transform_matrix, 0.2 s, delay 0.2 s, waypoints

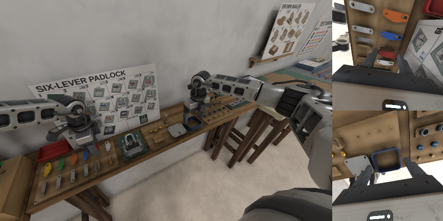R 475 -355 55, 0 0 -100, 6 -100 0, 91. L 514 102 42, 0 0 -100, 100 3 0, 55. Base. Camera 117 -36 488, 70 -32 -64, -42 -91 0
right matrix: 0.998 0.057 0.004 0.475 0.057 -0.998 -0.003 -0.355 0.004 0.003 -1.000 0.055; gripper: 0.091
left matrix: -0.028 1.000 0.001 0.514 1.000 0.028 -0.001 0.102 -0.002 0.001 -1.000 0.042; gripper: 0.055
base: 0.000 0.000 0.000

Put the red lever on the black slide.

right matrix: 0.998 0.066 0.001 0.476 0.066 -0.998 0.003 -0.355 0.001 -0.003 -1.000 0.055
left matrix: 0.524 0.852 -0.001 0.498 0.852 -0.524 -0.003 0.043 -0.003 0.001 -1.000 0.072; gripper: 0.050
base: 0.000 0.000 0.001
